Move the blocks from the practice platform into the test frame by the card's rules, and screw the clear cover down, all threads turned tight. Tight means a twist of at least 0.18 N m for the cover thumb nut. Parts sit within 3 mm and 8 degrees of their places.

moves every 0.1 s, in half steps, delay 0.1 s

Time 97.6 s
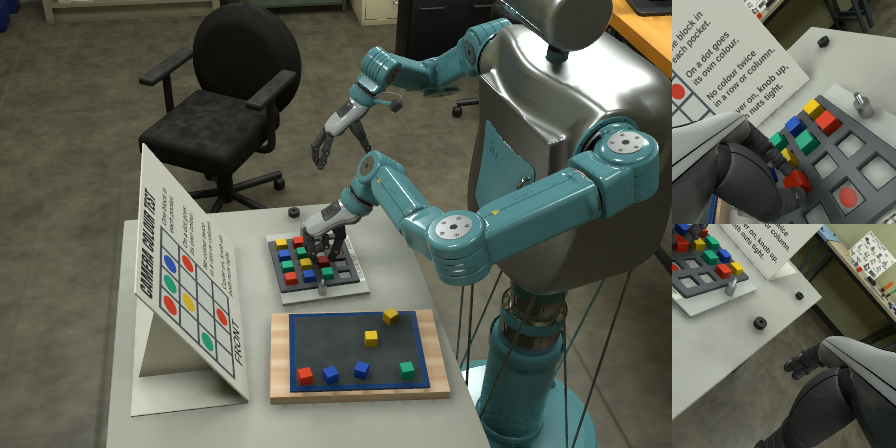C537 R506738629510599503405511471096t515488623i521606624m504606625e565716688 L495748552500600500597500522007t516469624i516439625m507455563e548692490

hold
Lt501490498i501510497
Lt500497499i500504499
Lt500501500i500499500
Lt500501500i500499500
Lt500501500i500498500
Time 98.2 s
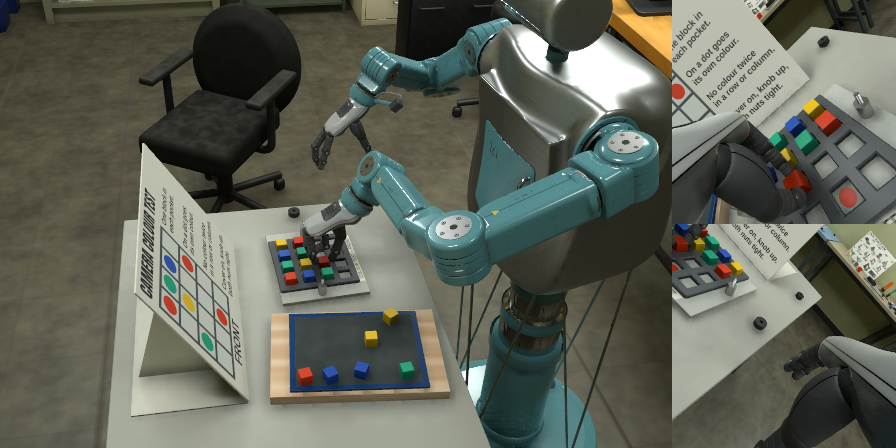C537 R506738629510599503405511471096t515488623i521606624m504606625e565716688 L495748552500600500597500522010t515471624i516437626m507455563e548692490

Lt500502500i500498500
Lt500503500i500497500
hold
Lt501500500i500497500
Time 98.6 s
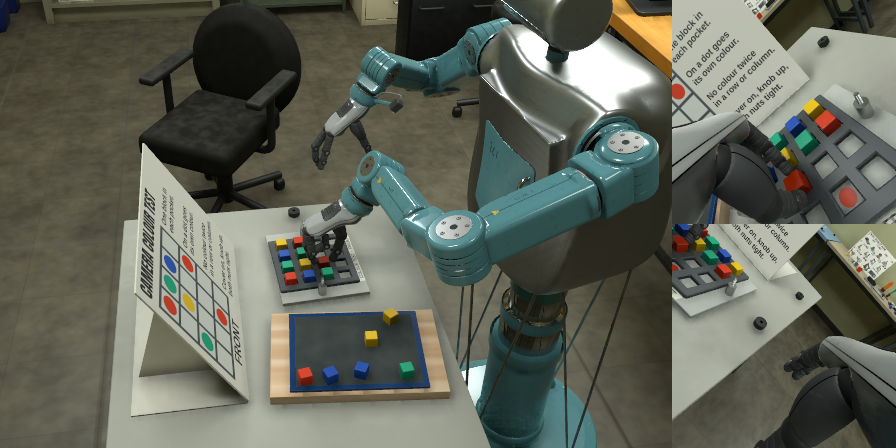C537 R506738629510599503405511471096t515488623i521606624m504606625e565716688 L495748552500600500597500522013t515473624i516436625m507455563e548692490

hold
L500500500t500499500i500497500
hold
hold
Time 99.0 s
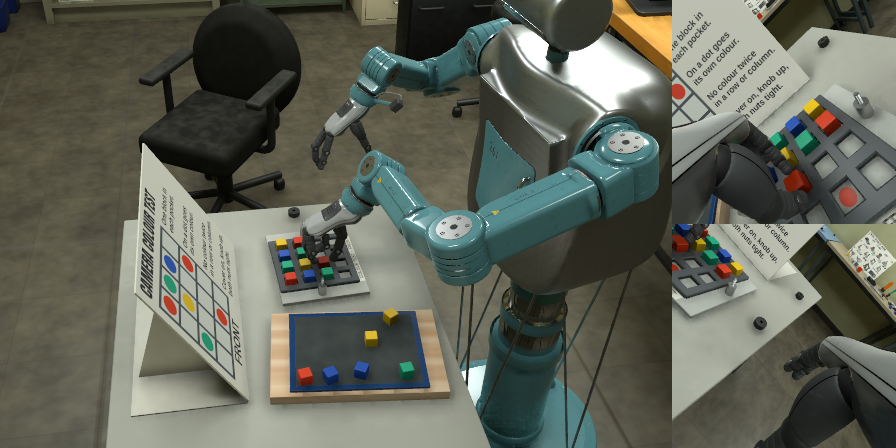C537 R506738629510599503405511471096t515488623i521606624m504606625e565716688 L495748552500600500597500522013t516473624i516435625m507455563e548692490

L500500500i500497501
hold
L500496500
L500494500
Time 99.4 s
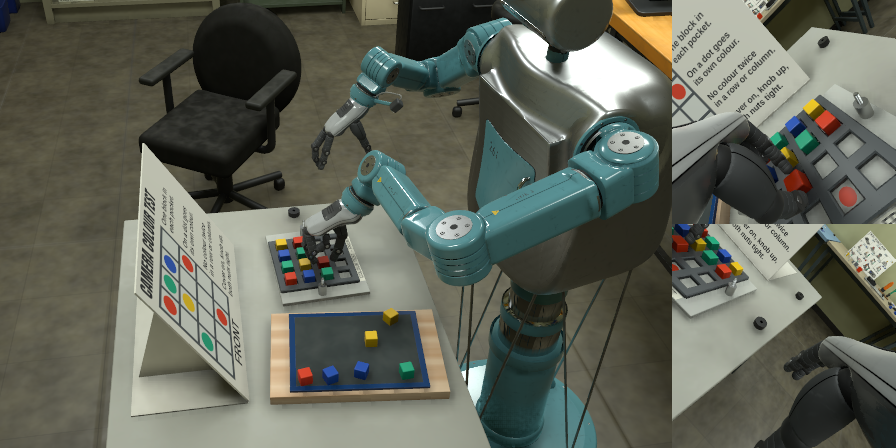C537 R506738629510599503405511471096t515488623i521606624m504606625e565716688 L495748552500600500597500523014t516473624i516434625m507455563e548692490

L500486502
L502476500m500500501
L505458495i500501500m500501505e494474491
L512446486500496500500m500500506e497468482
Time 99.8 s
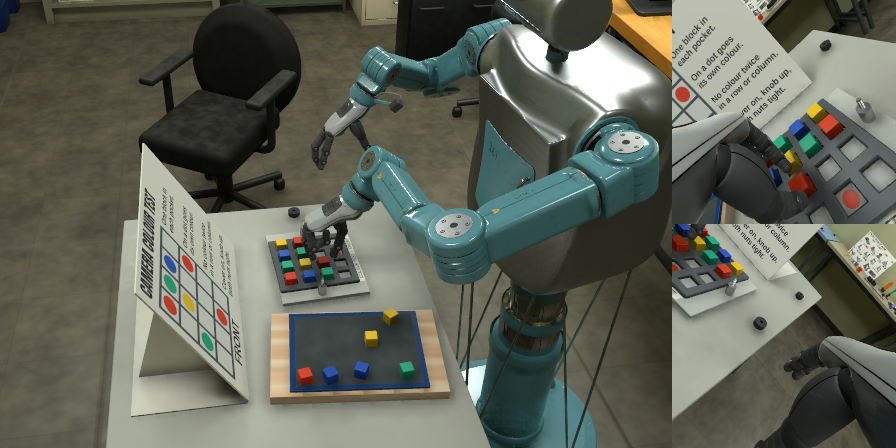C537 R506738629510599503405511471096t515488623i521606624m504606625e565717688 L495744552500600500597500522014t516473624i516432626m507455563e548689489

L532454462500488500500t500501500m500500506e508476464
L554474436500478500500m500499504e523490447
L566490424500474498500m500500502e532500440
L567496419500472498500m500500502e536504441
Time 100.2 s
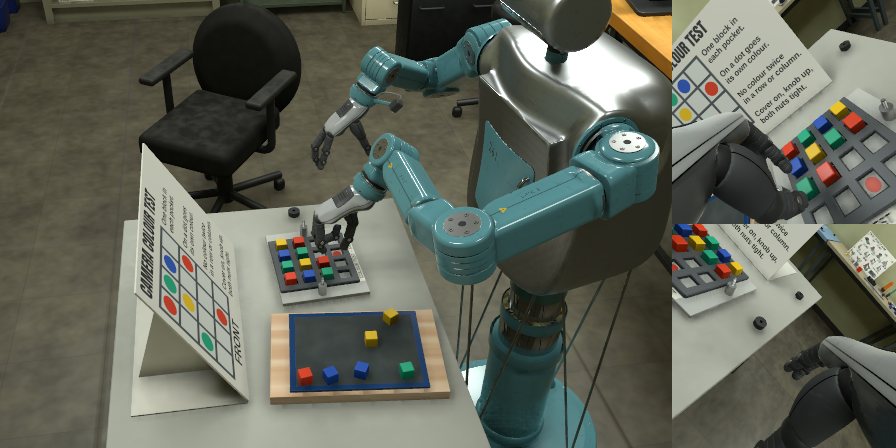C537 R506738629510599503405511471096t515488623i521606624m504606625e565716688 L503736542499600500594501533015t515474624i516433626m507455570e552686479

L567502419500470498500e540508440
L567502419500470498500m500500502e543506444
L564500424500472498500e544500448
L559500431500476498500m500500502e538482453
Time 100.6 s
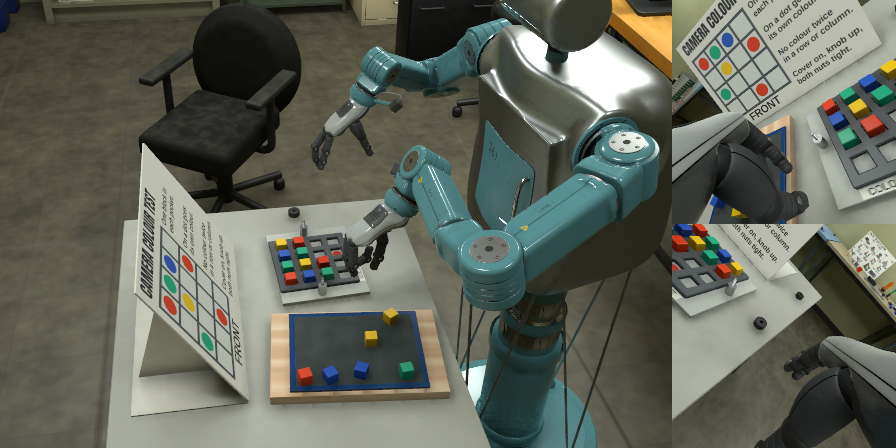C537 R506738629510599503405511471096t515488623i521606624m504606625e565717688 L517735525499600501586500552015t515474624i516433626m507456572e561687466

L549502443498482498500e534478460
L537502455498486498500m500501501e529490469
L525502469e524496475
L517502481
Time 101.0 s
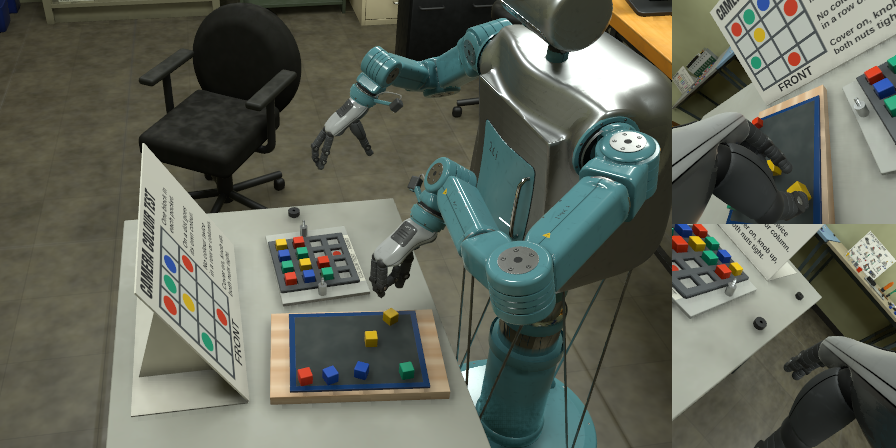C537 R506738629510599503405511471096t515488623i521606624m504606625e565717688 L527735514500600500579500562014t515474624i516433626m507456574e568684459

L508500490
hold
hold
hold
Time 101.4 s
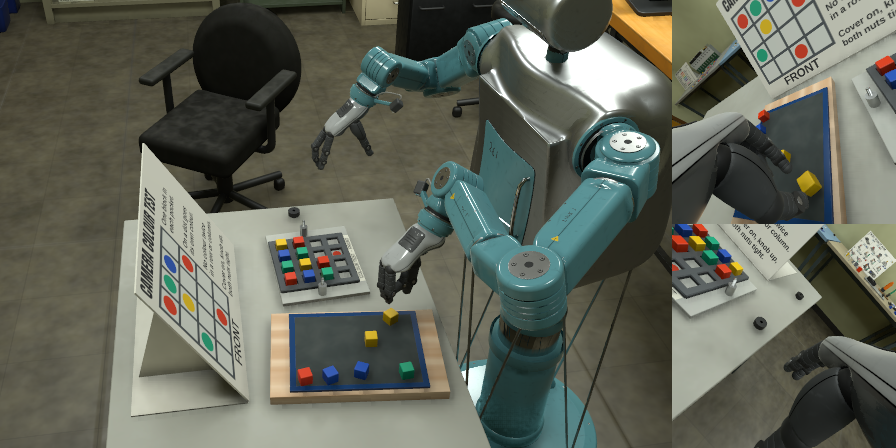C537 R506738629510599503405511471096t515488623i521606624m504606625e565717688 L529736512500600500578500562014t515474624i516433626m507457574e569684458

L491512493t499502500i499498499
L486526488500498500500
L488534490t500501500
L493534493i500499500
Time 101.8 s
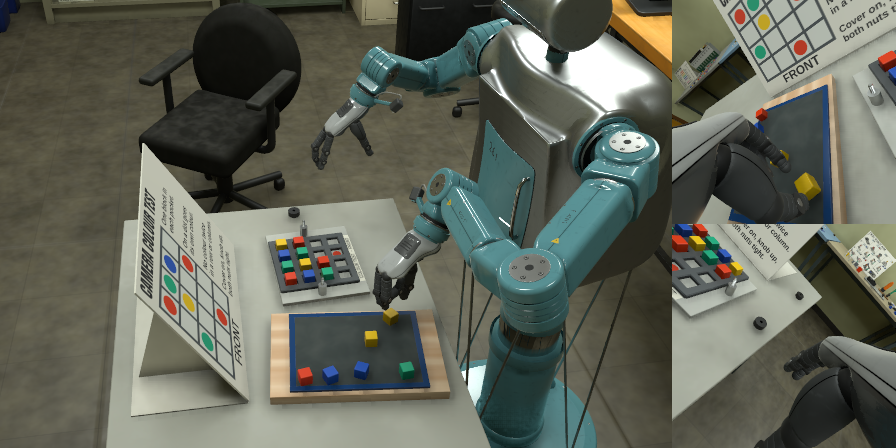C537 R506738629510599503405511471096t515488623i521606624m504606625e565717688 L526740511500600500578500563016t515475624i515431625m507457574e570686457

L497530496
L500524498
L498512500
hold
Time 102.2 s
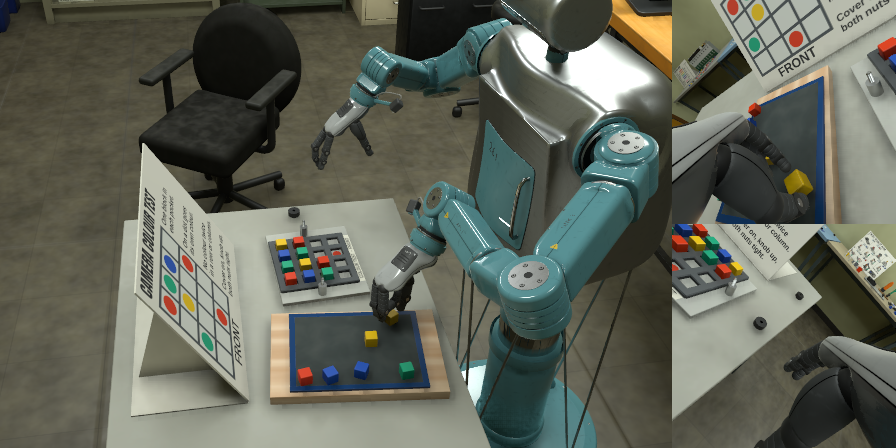C537 R506738629510599503405511471096t515488623i521606624m504606625e565717688 L526745510500600500578500563017t515475624i515431625m507457574e571689458

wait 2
Lt500495500i500503500
hold
Li500503500
Lt500496500i500504500
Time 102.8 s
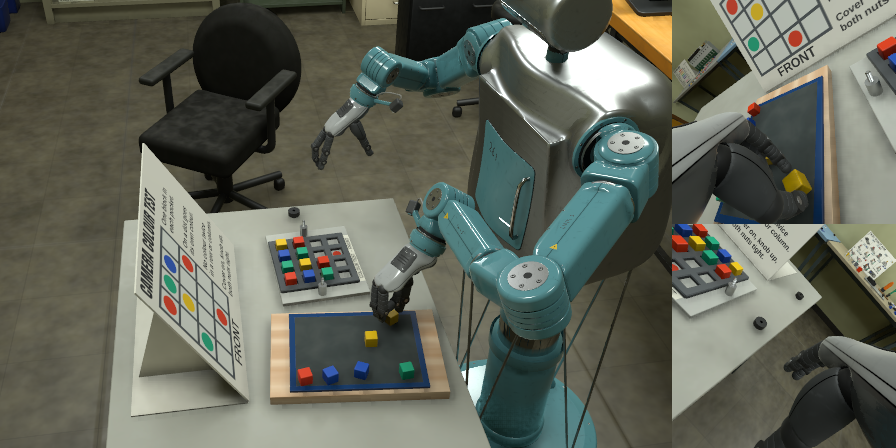C537 R506738629510599503405511471096t515488623i521606624m504606625e565717688 L526745510500600500578500563011t515471624i515433625m507457574e571689458

hold
Lt500496500i500504500
Lt500498499i500502499
Lt500493498i501507498m500500498
Lt501488496i502512496m500500497
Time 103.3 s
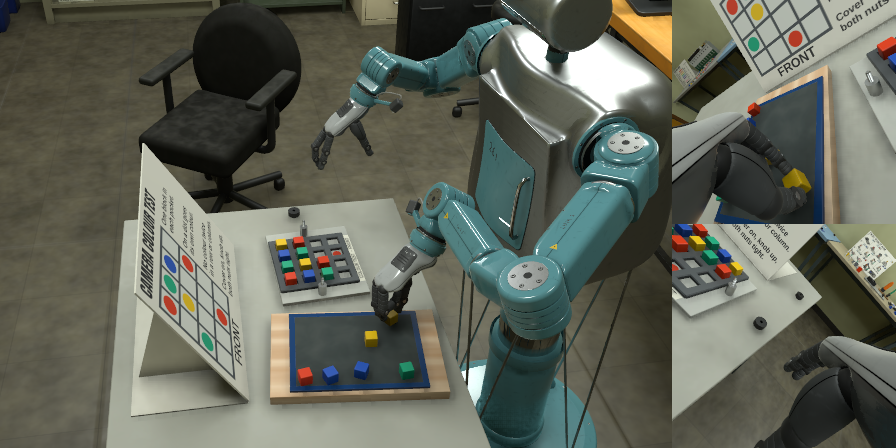C537 R506738629510599503405511471096t515488623i521606624m504606625e565717688 L526745510500600500578500563007t515469624i515436625m507457574e571689458

Lt501487496i502512496m500500497
L500494500t501487496i502512496m500500497
L500482500m500500497
L494466511500502500500m500500497
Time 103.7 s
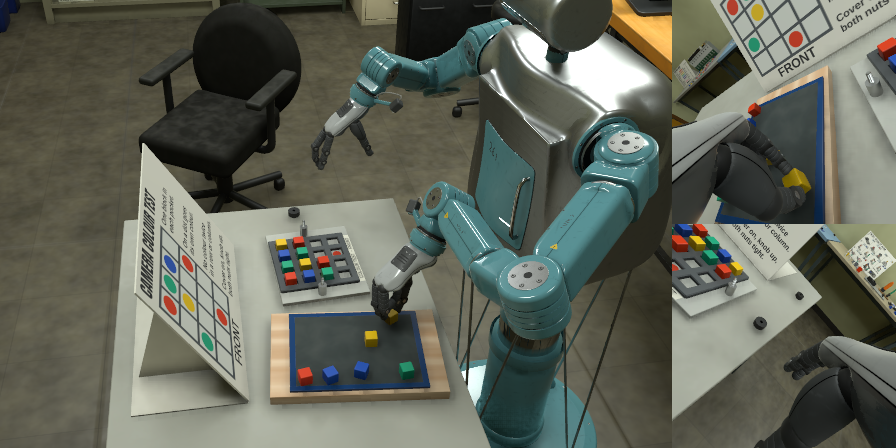C537 R506738629510599503405511471096t515488623i521606624m504606625e565717688 L526743510500600500578500563006t515468624i516437625m507456570e570688458

L481454530500506500500m500500497e469476520
L463460555500512500500e450476537
L449478578500520500500m500500497e441488555
L439492594500526500500e439496568
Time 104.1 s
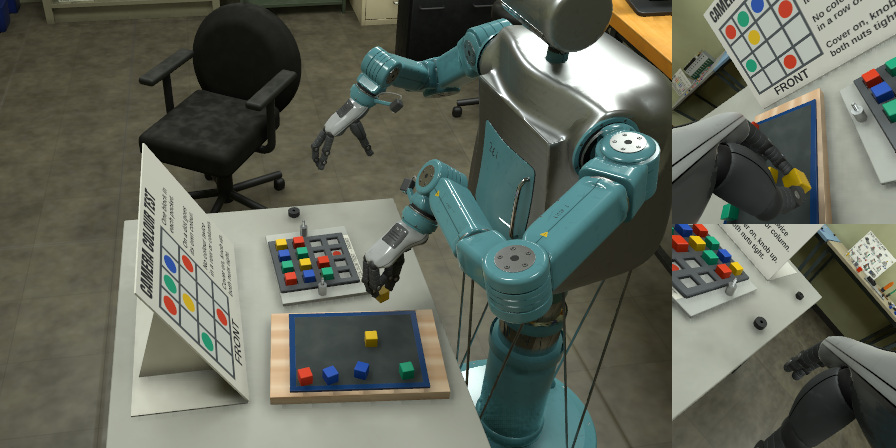C537 R506738629510599503405511471096t515488623i521606624m504606625e564717688 L519736521500600500583500556006t515468624i516437625m507456566e561684465

L436498598500528500500m500500497e444498573
L436500598500528500500e450498574
L436500598502528502500e456498573
L438500596502528502500m500499499e462498574
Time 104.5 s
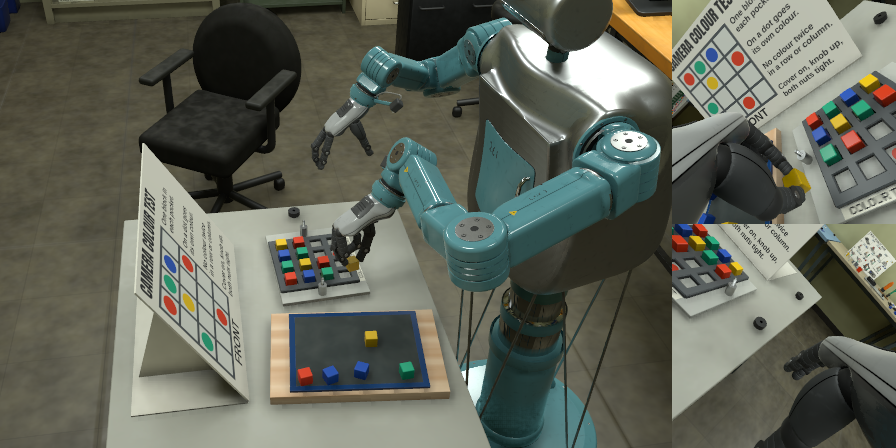C537 R506738629510599503405511471096t515488623i521606624m504606625e565716688 L505736542501600500593499538006t515468624i516437625m507456563e550683481

L439502592500528502500e468498573
L447510580500522502500e475502567
L460524562502514502500e483510556
L474530539
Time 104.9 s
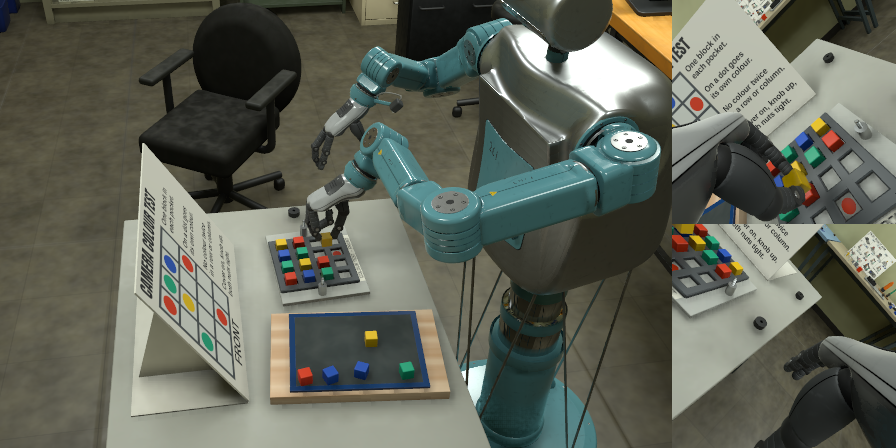C537 R506738629510599503405511471096t515488623i521606624m504606625e565717688 L495738559501600500597499523007t515468624i516437625m507455563e544684495

L489530516
L496522503
hold
hold
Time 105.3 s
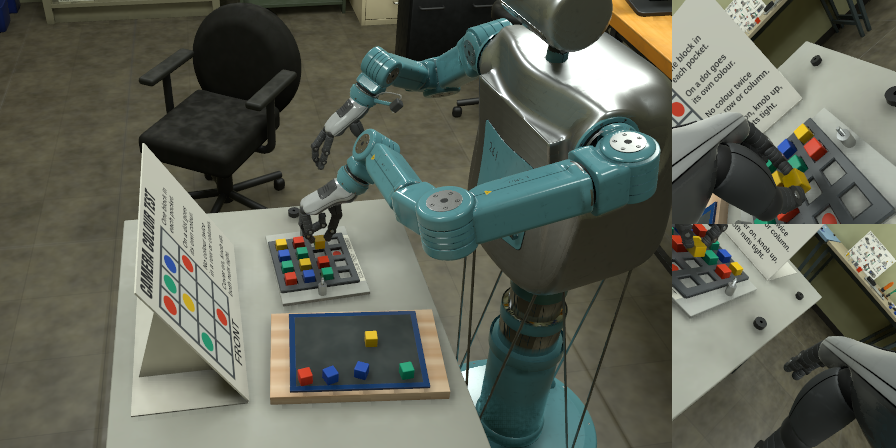C537 R506738629510599503405511471096t515488623i521606624m504606625e565717688 L493742561500600500597500522007t515468624i516437625m507455563e544686498

hold
L502508500
L502516500500498500500
L500522500
L500522500
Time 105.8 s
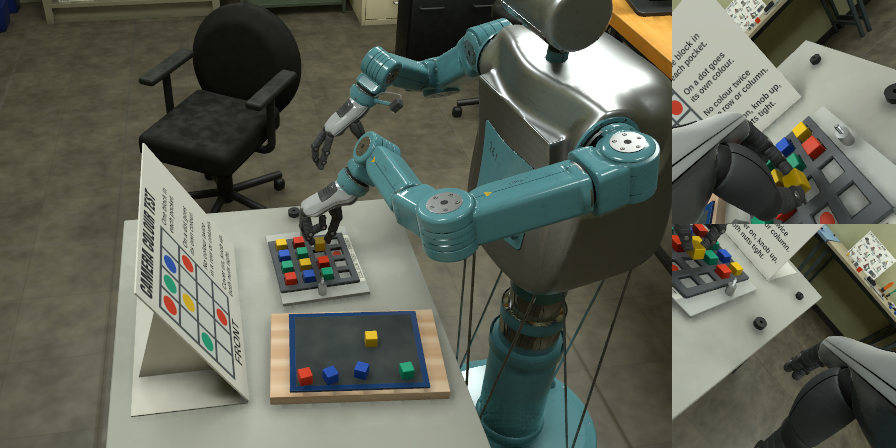C537 R506738629510599503405511471096t515488623i521606624m504606625e565717688 L493744561500600500597500523007t515468624i516437625m507455563e545688498

L500518500
L500514500
hold
hold
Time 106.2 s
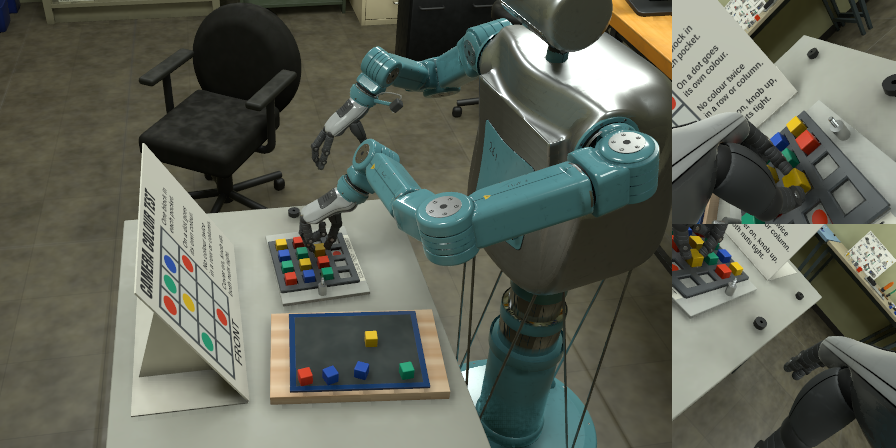C537 R506738629510599503405511471096t515488623i521606624m504606625e565717688 L493748561500600500597500523007t515468624i516437625m507455563e545690499

hold
Lt501494498i501506498
Lt500499500i500501500
Lt500501500i500499500
Lt500502500i500499500
Lt500502500i500498500
Lt500502500i500497500
Lt500502500
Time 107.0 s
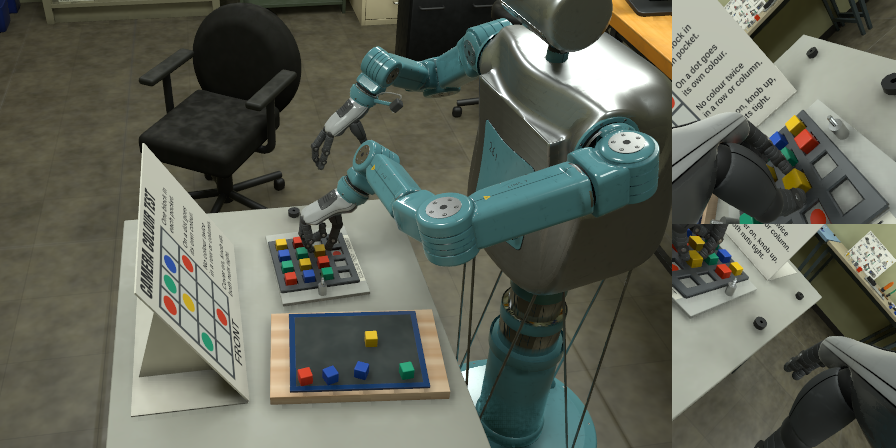C537 R506738629510599503405511471096t515488623i521606624m504606625e565717688 L493748561500600500597500523011t515471624i516435625m507455563e545690499

hold
hold
Li500498500
hold
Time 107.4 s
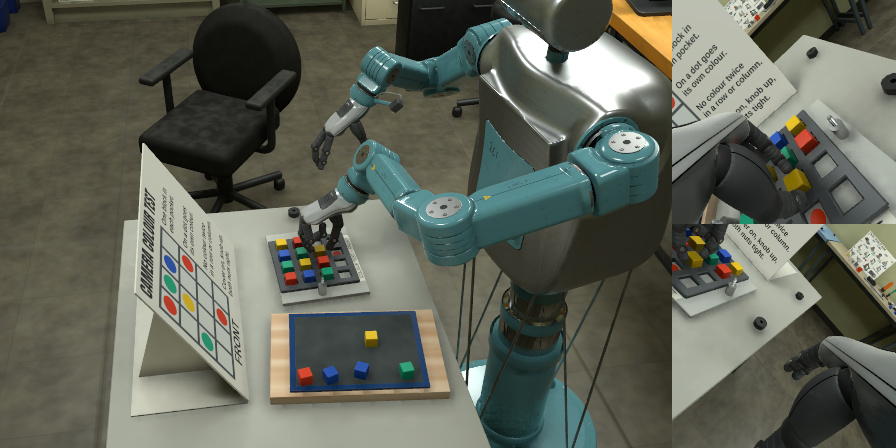C537 R506738629510599503405511471096t515488623i521606624m504606625e565717688 L493748561500600500597500523013t515472624i516434625m507455563e545690499

hold
L500500500i500497501
L502500500
L502498500
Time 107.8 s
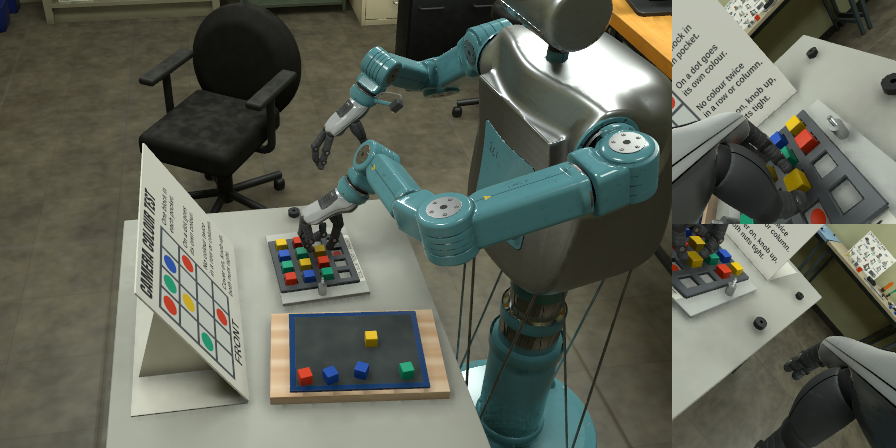C537 R506738629510599503405511471096t515488623i521606624m504606625e565717688 L493748561500600500597500523013t515472624i516432625m507455563e545690498

L500496500i500498500
L500488500
L500478500
L503462491t500502500i499501500m500501504
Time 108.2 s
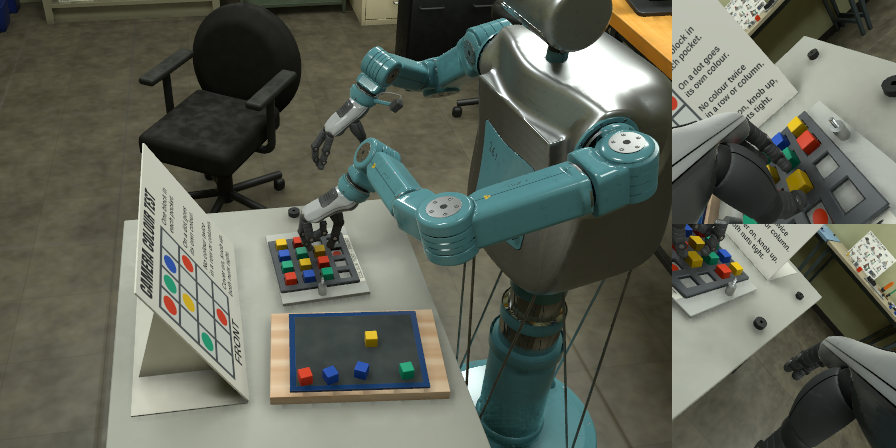C537 R506738629510599503405511471096t515488623i521606624m504606625e565717688 L493745561500600500597500523014t515472624i516431625m507455563e545689498

L504446479500502500500t500503500m500501506e499466474
L512448451500506500500m499500507e508464444
L520468417500514500500i500499500m499500506e529474408
L526488394500522498500m500500502e549486386
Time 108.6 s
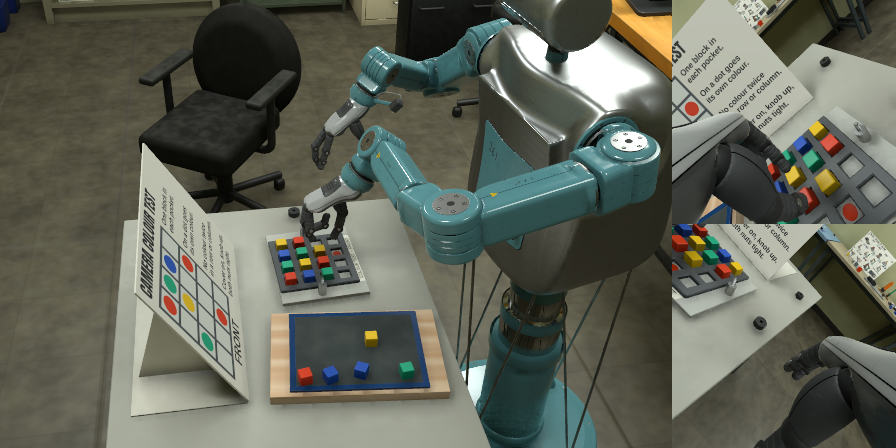C537 R506738629510599503405511471096t515488623i521606624m504606625e565717688 L496736551500600500598500518016t515475624i515431625m506456570e547682486

L529496385500524498500m500500502e565488381
L531500385500524500500m500500502e576488387
L529500387500524500500e585486396
L527500388500526498500m500500502e592484409
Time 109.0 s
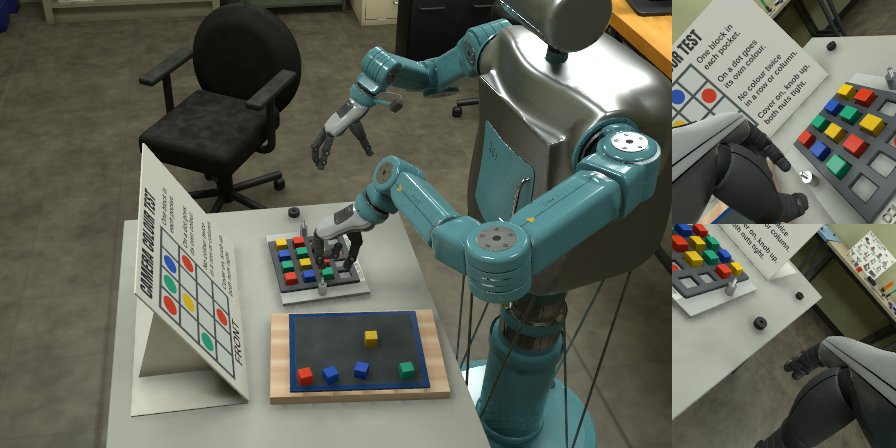C537 R506738629510599503405511471096t515488623i521606624m504606625e565717688 L502736526500600500600500500017t515475624i515430625m506457573e563680462

L527500388500526498500e596484420
L529500385500524500500e601484430
L529500387500524500500e600482442
L528500390500524500500
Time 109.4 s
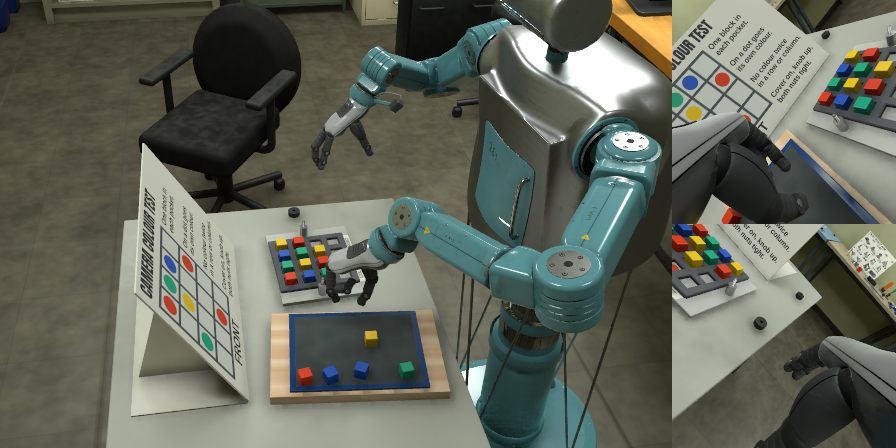C537 R506738629510599503405511471096t515488623i521606624m504606625e565717688 L508736502500600500598500482017t515475624i515430625m506457574e584676447

L526500392500524500500
L524500403500520500500
L520500419500514498500
L514500441
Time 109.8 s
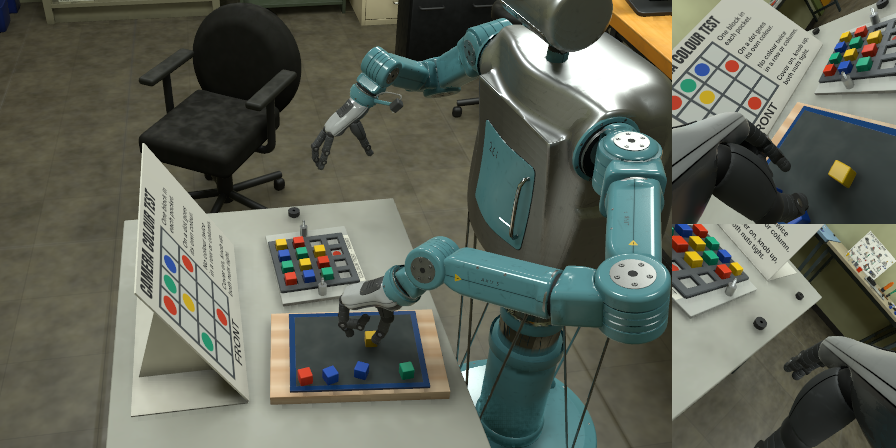C537 R506738628510599503405511471096t515488623i521606624m504606625e565717688 L513735482500600501595500468017t515475624i515430625m506457574e600674441

L510500462498504500500
L506502479
L503500491500500500500
L500500498
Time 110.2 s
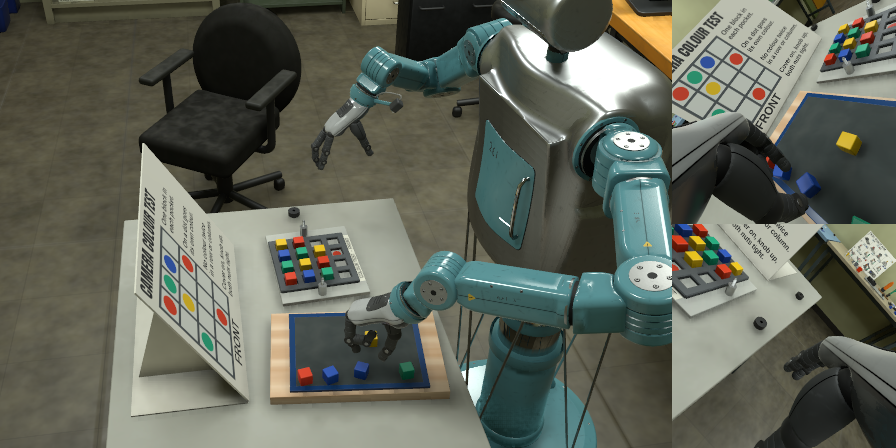C537 R506738629510599503405511471096t515488623i521606624m504606625e565717688 L515735476500600500594500467017t515475624i515430625m506457574e603674441

hold
hold
L490514504
L483526505
L485534505
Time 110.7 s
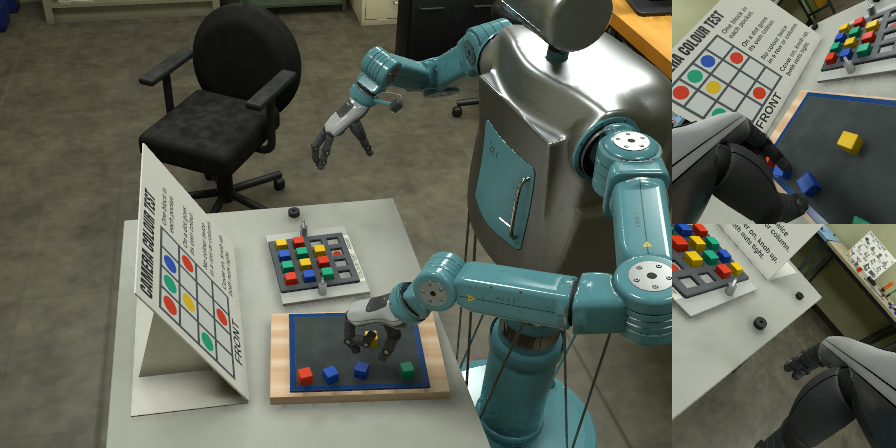C537 R506738629510599503405511471096t515488623i521606624m504606625e565717688 L514737477500600500594500467017t515475624i515430625m506457574e601675441

L490534504
L496530501
L500522500e494500501
L500514500
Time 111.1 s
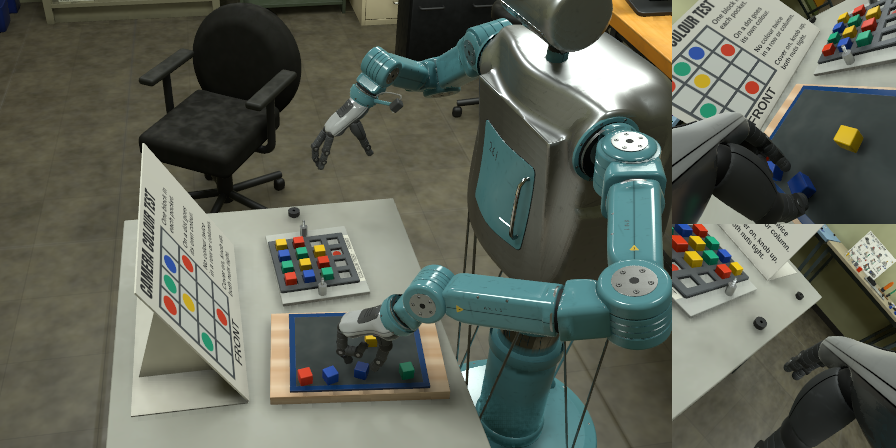C537 R506738629510599503405511471096t515488623i521606624m504606625e565717688 L512744477500600500594500467017t515475624i515430625m506457574e598677442

L500504500500498500500
hold
hold
Lt500499500i500502500
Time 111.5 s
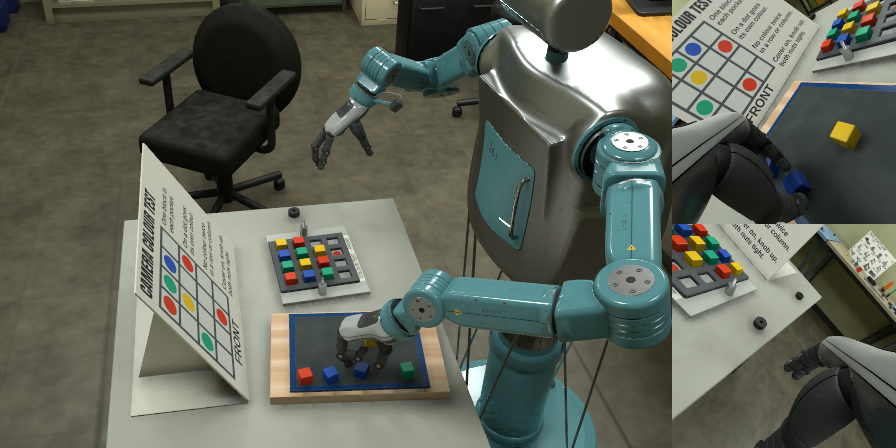C537 R506738629510599503405511471096t515488623i521606624m504606625e565717688 L512745477500600500595500467017t515475624i515430625m506457574e598677442

Lt500496500i500504500
hold
Li500504500
Lt500497500i500504500
Li500504500
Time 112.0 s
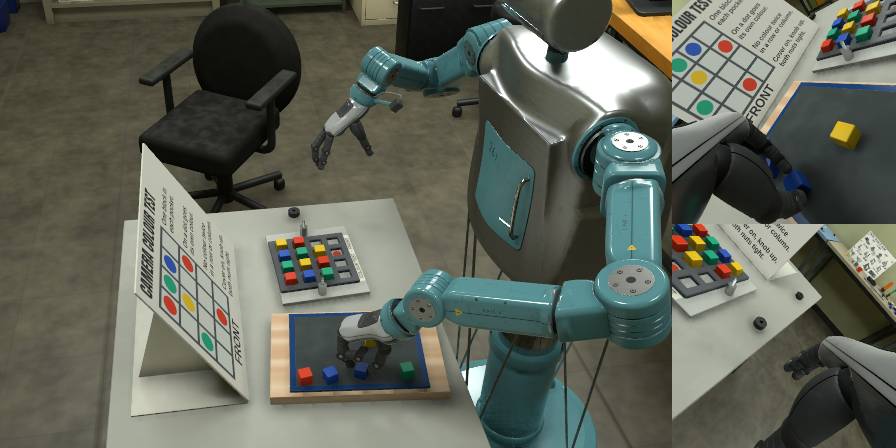C537 R506738629510599503405511471096t515488623i521606624m504606625e565717688 L512745477500600500595500467011t515471624i515435625m506457574e598677442

Lt500497500i500504500
Lt500499500i500501500
Lt501494498i501506498m500500499
Lt501489497i502511496m500500497
L500498500t501487496i502513496
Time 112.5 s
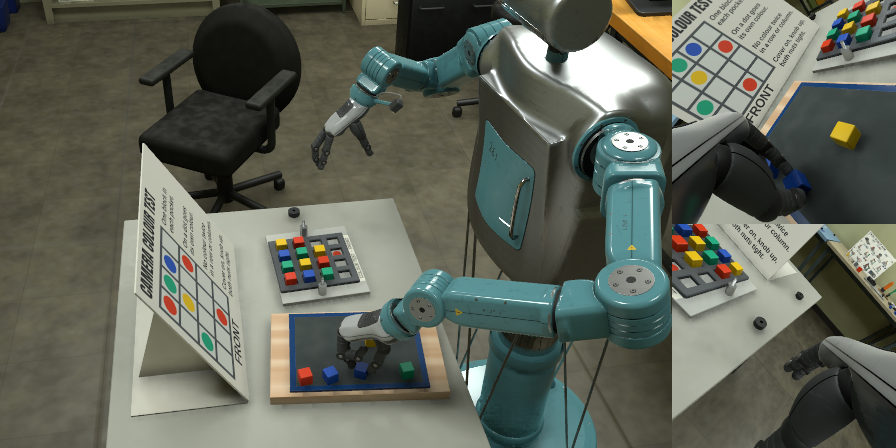C537 R506738629510599503405511471096t515488623i521606624m504606625e565717688 L512745477500600500595500467007t515469624i516437625m506457573e598677442

L500488500m500500497
L499474504m500500497
L496460521m500500497
L489456544500496500500m500500497
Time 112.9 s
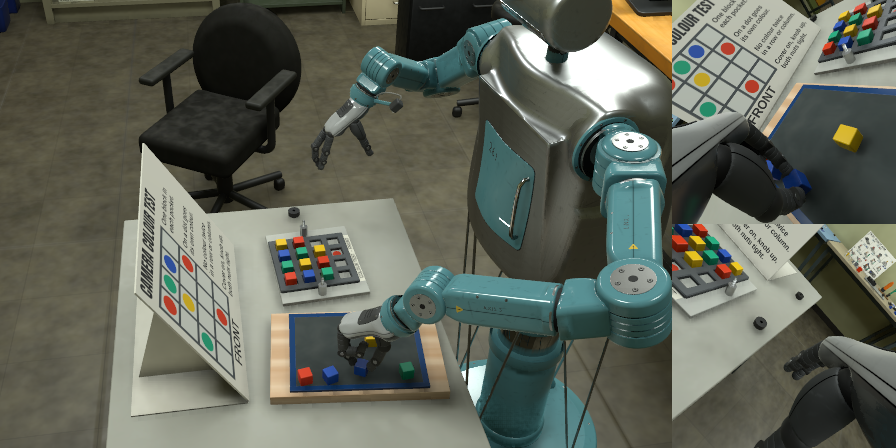C537 R506738629510599503405511471096t515488623i521606624m504606625e565717688 L512741478500600500595500467007t515469624i516438625m507456569e598675442

L482468574500490500500
L477486599500484498500m500500497
L474496610500480498500
L475500612500478500500m500500497e412508542
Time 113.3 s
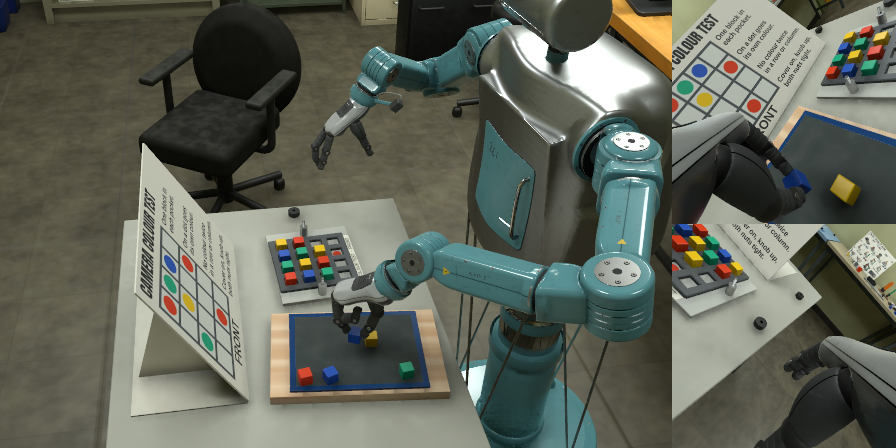C537 R506738629510599503405511471096t515488623i521606624m504606625e565717688 L508736495501600500597499475007t515469624i516438625m507456566e586676446

L475500612500478502500
L475498612500478502500
L475500612500478500500m500499499
L475500612500478500500e411512582
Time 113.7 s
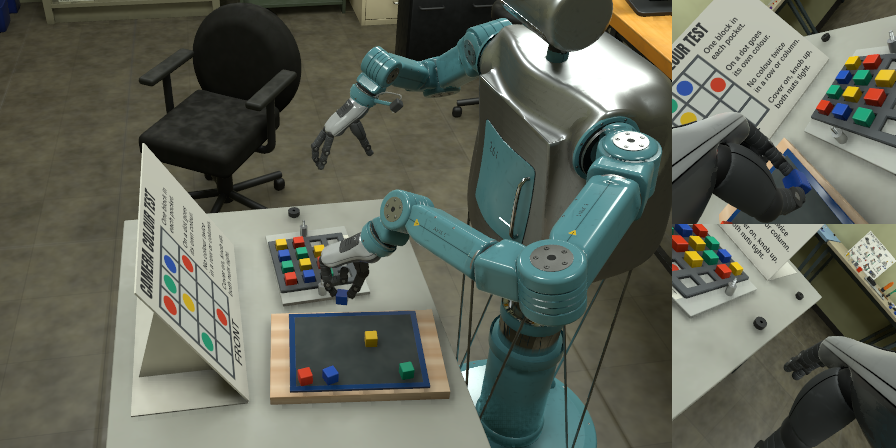C537 R506738629510599503405511471096t515488623i521606624m504606625e565716688 L502736519500600500600500491007t515469624i516438625m507456563e566679459

L475500612500478500500e416508592
L474500610500478500500e424508600
L476500610500478500500e433510607
L476500610500480502500e443510614
